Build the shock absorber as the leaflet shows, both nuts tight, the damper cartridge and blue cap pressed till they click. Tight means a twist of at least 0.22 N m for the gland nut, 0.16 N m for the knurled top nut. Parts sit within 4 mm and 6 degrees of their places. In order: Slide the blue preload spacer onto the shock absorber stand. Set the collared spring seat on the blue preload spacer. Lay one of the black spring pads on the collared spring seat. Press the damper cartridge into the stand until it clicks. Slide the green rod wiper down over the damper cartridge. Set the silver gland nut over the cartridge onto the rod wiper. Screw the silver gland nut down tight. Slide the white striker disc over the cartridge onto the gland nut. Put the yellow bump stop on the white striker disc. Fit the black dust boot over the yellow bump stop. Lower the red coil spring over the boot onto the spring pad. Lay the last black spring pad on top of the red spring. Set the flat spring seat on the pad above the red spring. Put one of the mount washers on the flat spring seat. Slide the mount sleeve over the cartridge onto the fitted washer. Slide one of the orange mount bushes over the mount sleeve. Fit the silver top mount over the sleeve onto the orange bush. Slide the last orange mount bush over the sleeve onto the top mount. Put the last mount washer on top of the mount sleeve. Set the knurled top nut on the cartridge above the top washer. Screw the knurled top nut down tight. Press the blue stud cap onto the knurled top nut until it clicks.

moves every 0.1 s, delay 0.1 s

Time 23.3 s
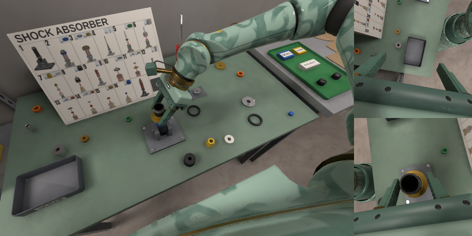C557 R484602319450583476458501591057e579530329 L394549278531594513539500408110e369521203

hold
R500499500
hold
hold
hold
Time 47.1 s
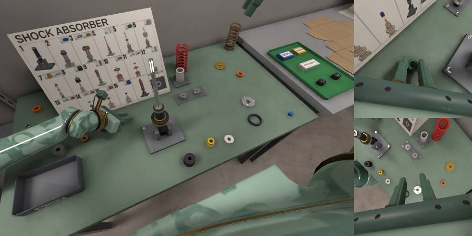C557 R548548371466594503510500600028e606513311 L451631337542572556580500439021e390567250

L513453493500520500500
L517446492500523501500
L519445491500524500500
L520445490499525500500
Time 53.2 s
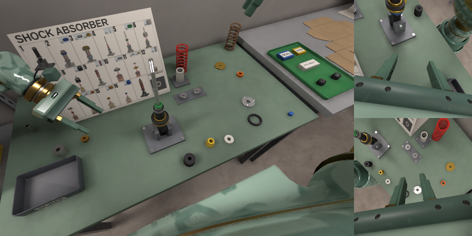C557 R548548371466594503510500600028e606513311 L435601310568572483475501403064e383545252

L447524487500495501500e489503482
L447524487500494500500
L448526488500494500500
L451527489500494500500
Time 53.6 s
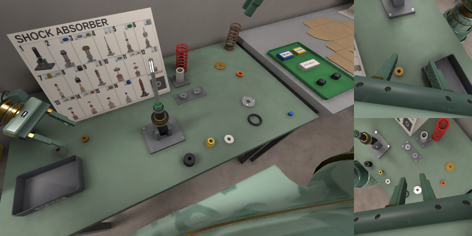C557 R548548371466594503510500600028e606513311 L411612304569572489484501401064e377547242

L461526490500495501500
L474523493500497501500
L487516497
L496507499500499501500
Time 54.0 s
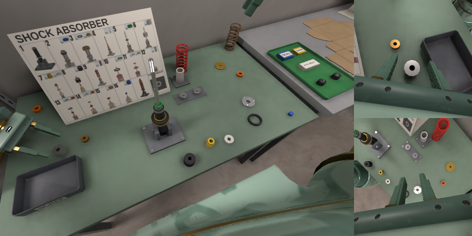C557 R548548371466594503510500600028e606513311 L396623300569572493490500401064e378552241

hold
R500499499 L500499500
hold
hold
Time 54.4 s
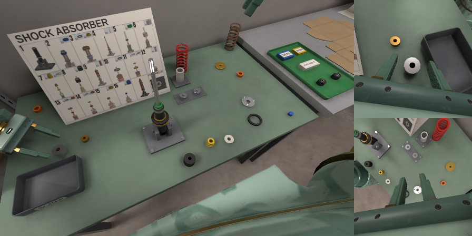C557 R547548371466594503510500600028e606513311 L396624300569572494491500400064e378553241

L502509498
L503518497
L503520498
L501517499500500500460
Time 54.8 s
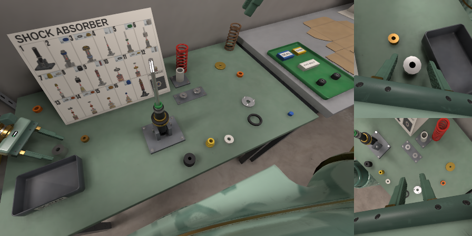C557 R547548371466594503510500600028e606513311 L396629299569572494490500400064e379555242

L500510499500500500460
L500503499500500500460
L499500500500500500490
L500500500500500500490
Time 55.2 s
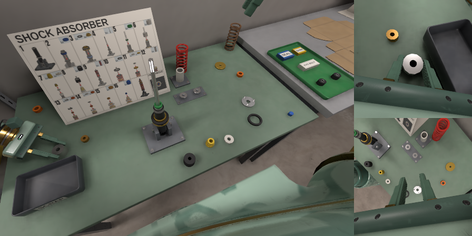C557 R547548371466594503510500600028e606513311 L396632299569572493490500400039e381558243

L500500500500500501490
hold
hold
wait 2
L502489500500498500500
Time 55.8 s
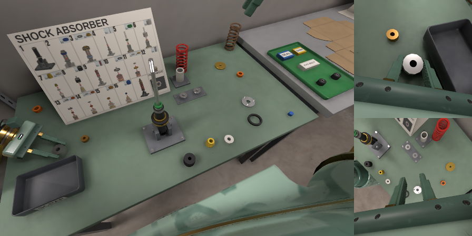C557 R547548371466594503510500600028e606513311 L396632299569572493490500400039e381558243

L506478500500496500500
L516465502500492500500
L527456503500489499500
L534453503500487499500
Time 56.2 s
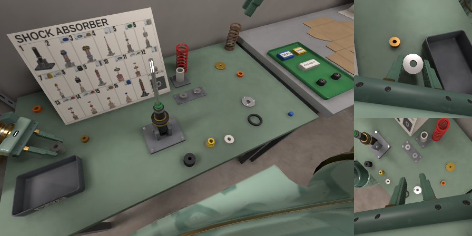C557 R547548371466594503510500600028e606513311 L400624300569573498497500400039e376553237

L538452504500486499500e488480475
L540452505500486499500e491480480
L541453505500486499500
L541455505500485499500
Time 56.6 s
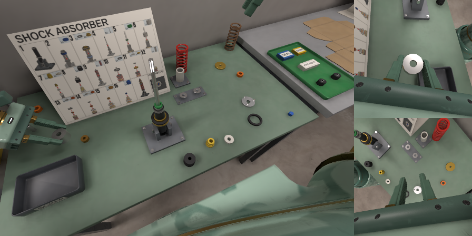C557 R547548371466594503510500600028e606513311 L415604302567573512518500402039e371544226

L541455504500485499500
L540456504500486499500
L541456505500487499500
L542457505500486499500
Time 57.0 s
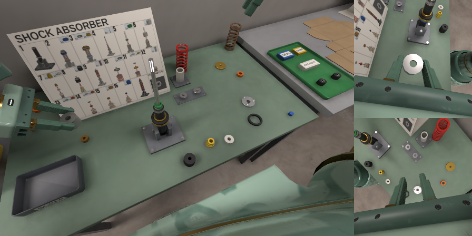C557 R547548371466594503510500600028e606513311 L433584305563573527539500408039e370538224

L541458504500486499500
L542458504500486499500
L541459504500486500500e512469526
L542459504500485500500
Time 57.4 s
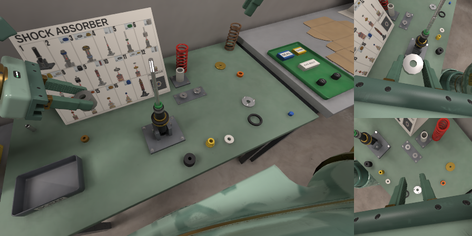C557 R547548371466594503510500600028e606513311 L451565308556572540558500418039e372529232

L542460504500485499500
L542462504500486499500
L540465504500487500500
L532477503500490500500
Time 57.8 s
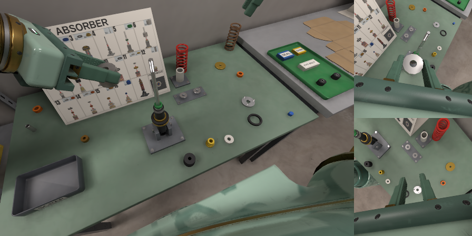C557 R547548371466594503510500600028e606513311 L470548310546572551574500433039e382513246

L523489502501493499500
L511496501501496499500
L502498499
hold
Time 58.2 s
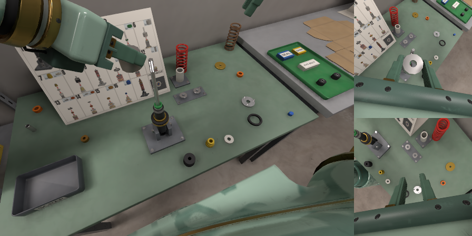C557 R547548371466594503510500600028e606513311 L480542311540572557581500442039e391505253

L500499499
L501500501
L506500507
L510500514
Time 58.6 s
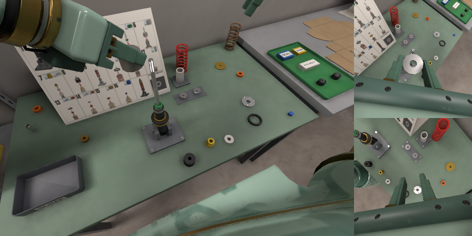C557 R547548371466594503510500600028e606513311 L480542312540572557581500442039e391505254

L514501518
L515502519
L511505514
L506508508
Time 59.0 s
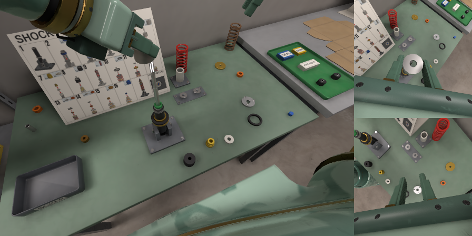C557 R547548371466594503510500600028e606513311 L486543319540572556581500442039e397506260

L502509503
L500510500e501501501
L500513499e499504501
Re500498499 L500515499e499508503
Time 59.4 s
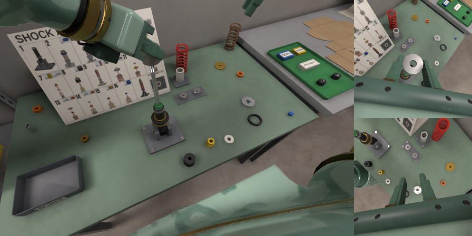C557 R547548371466594503510500600028e606513311 L487547321540572557581500442039e398507262

L500516500e499510503
L500515499e500508503
L500523498e500511504
L499531499
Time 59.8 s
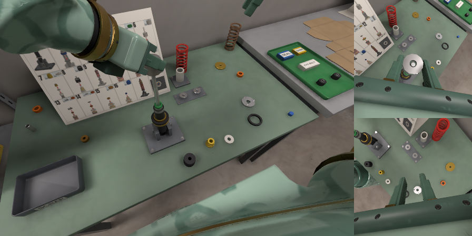C557 R547548371466594503510500600028e606512311 L488554321540572557581500442039e398511263

L499534500
L500533500
L500525499
L500517499
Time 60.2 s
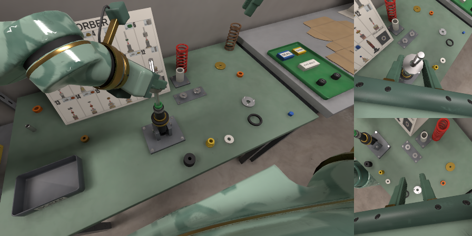C557 R547548371466594503510500600028e606512311 L487569321540572557581500442039e398519266

L500517499
L500524499
L499533500
L500524501
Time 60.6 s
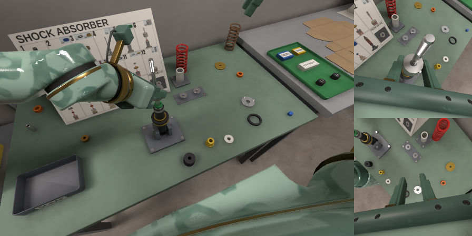C557 R547548371466594503510500600028e606513311 L487577321540572557581500442039e397525268

L501517500e501510502
L501514501
L500511501
L500511501
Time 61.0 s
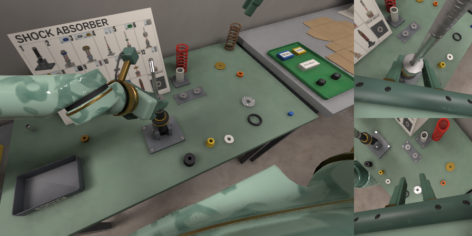C557 R547548371466594503510500600028e606512311 L487586321540572557581500442039e398531268

hold
L501507500
hold
L500506500
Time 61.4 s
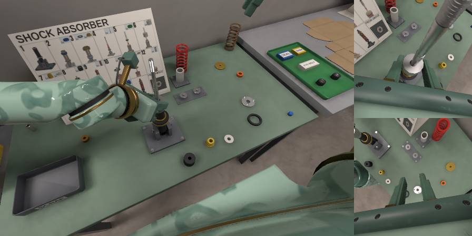C557 R547548371466594503510500600028e606513311 L487587321541570558581501442039e397533268

hold
L500501501499504501500
L501501500499512501500
L501502500499520501500
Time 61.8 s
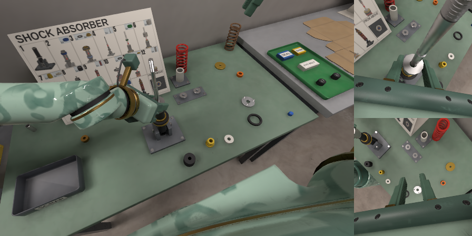C557 R547548371466594503510500600028e606512311 L487588321542571556580500440039e397533268

L501502499499525501500e497483496
L501502499499527501500
L501502500500527501500
L501501500500525501500
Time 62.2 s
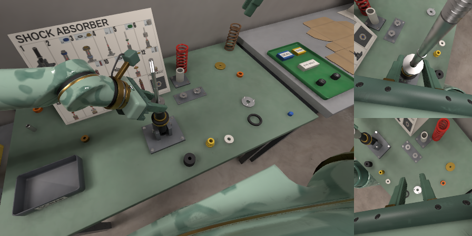C557 R547548371466594503510500600028e606512311 L488589321559572537553500415039e395527266

L500501500500525501500
L501501500500523500500
L501500501501519499510
L501500501501511499506
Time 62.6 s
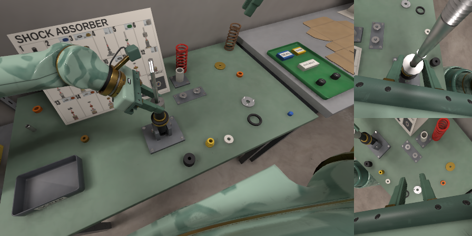C557 R547548371466594503510500600028e606512311 L488589320568572512517500402039e396533267

hold
L501499499500500500500
L500499499500500499500
L499501500500500494500
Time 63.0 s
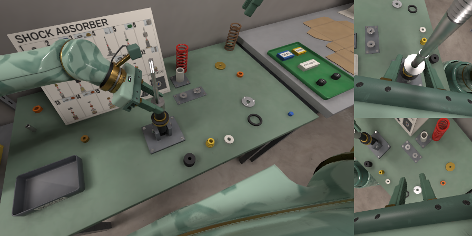C557 R547548371466594503510500600028e606512311 L488589320569572505508500400045e398536268

L499503500501500487500
L498504499502500479500
L498505499502500474500
L497505500502500477500
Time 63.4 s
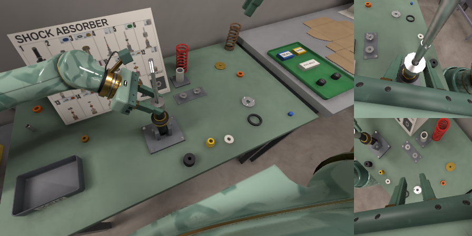C557 R547548371466594503510500600028e606512311 L488590320581558506507500400045e394547264

L498504500502500483500
L499502500501500490500
hold
hold
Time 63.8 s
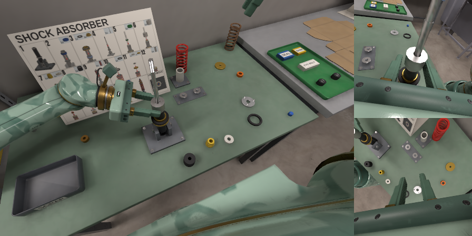C557 R547548371466594503510500600028e606512311 L487592320594535507507500400045e394563258

L501500495
L503500491
L511500494
L521499498
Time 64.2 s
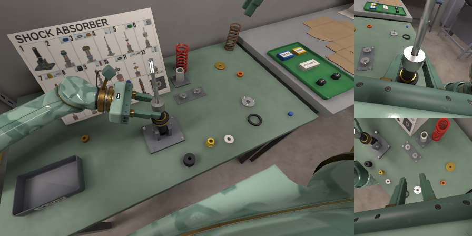C557 R547548371466594503510500600028e606512311 L488592318594534508508500400046e393563257

L527499498
L526499499
L516499503
L504499508500500500500
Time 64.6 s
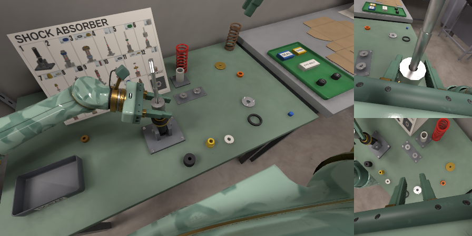C557 R547548371466594503510500600028e606512311 L497592319594534507508500400046e398564261

L490499507
L480499502
L474499501
L474499500
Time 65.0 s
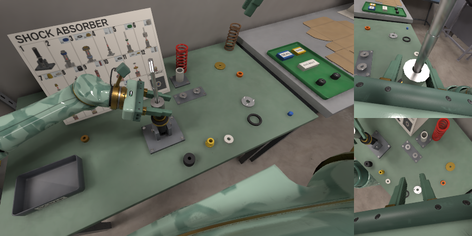C557 R547548371466594503510500600028e606512311 L494592321594534507508500400046e397564261

L484499495
L495499491
L510500492
L521500497
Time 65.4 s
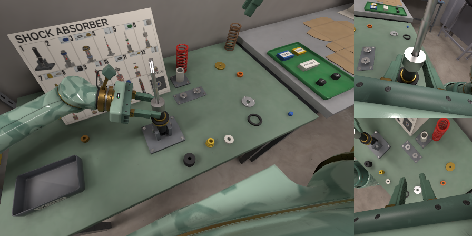C557 R547548371466594503510500600028e606512311 L488592318594534508508500400045e393564256

L528499498e512498513
L526499499
L516499503
L504499508
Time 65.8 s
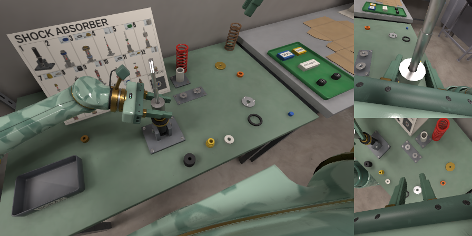C557 R547548371466594503510500600028e606512311 L498592319594534508508500400045e399564262

L490499506
L479500501
L473500501
L475499500
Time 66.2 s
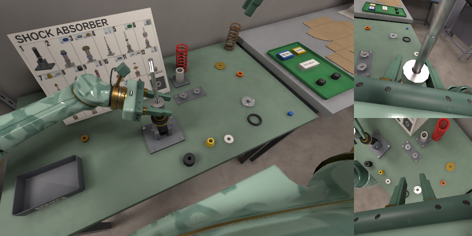C557 R547548371466594503510500600028e606512311 L494592321594534507508500400046e397564261

L485499495
L496500491
L510500492
L520500497
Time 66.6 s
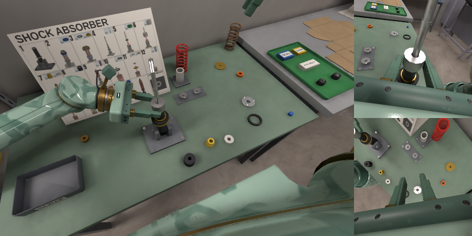C557 R547548371466594503510500600028e606512311 L488592318594534508508500400045e393563257

L527499498
L526499499
L517499503
L505499507
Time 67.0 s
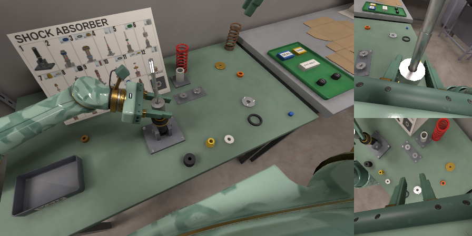C557 R547548371466594503510500600028e606512311 L497592319594534508508500400046e398564260

L490499507
L479499502
L473499501
L475499500
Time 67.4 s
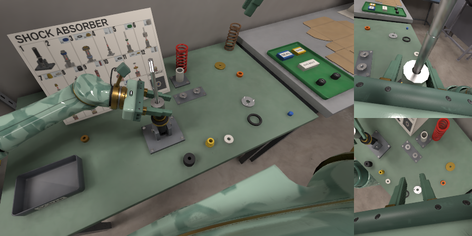C557 R547548371466594503510500600028e606512311 L494592321594534507508500400046e397564261

L484499495
L496500491
L510500492
L521499497
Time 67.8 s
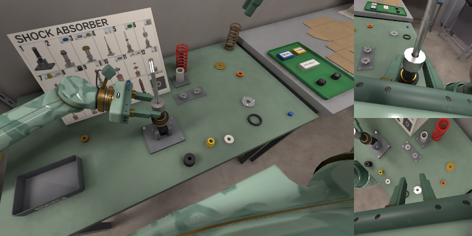C557 R547548371466594503510500600028e606512311 L488592318594534508508500400045e393564256

L527499498
L526499499
L515499504e511497511
L504499508
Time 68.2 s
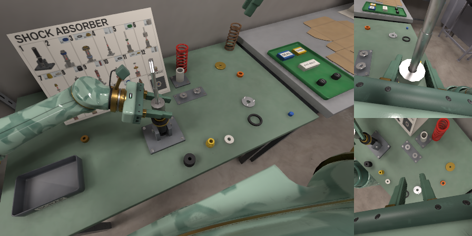C557 R547548371466594503510500600028e606512311 L497592319594534508508500400046e398564260

L490499506
L480500502
L473500501
L474500500
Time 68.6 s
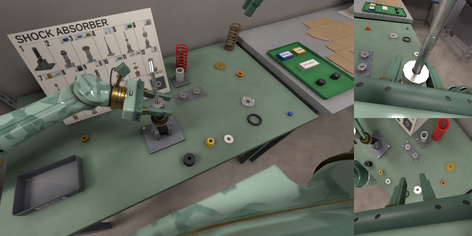C557 R547548371466594503510500600028e606513311 L494592321594534507508500400046e397564261

L484500495
L496500491
L510499492
L520499498
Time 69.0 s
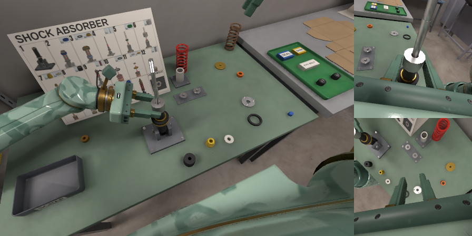C557 R547548371466594503510500600028e606512311 L488592318594534508508500400045e393563257

L527499498
L526499499
L517499504
L504499508
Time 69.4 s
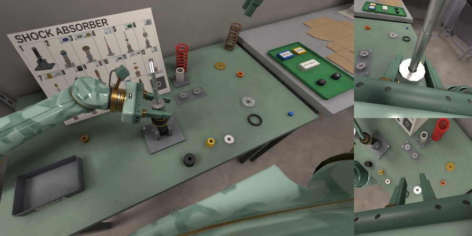C557 R547548371466594503510500600028e606512311 L497592319594534508508500400046e398564261

L490499506
L479499502
L474499501
L475499499
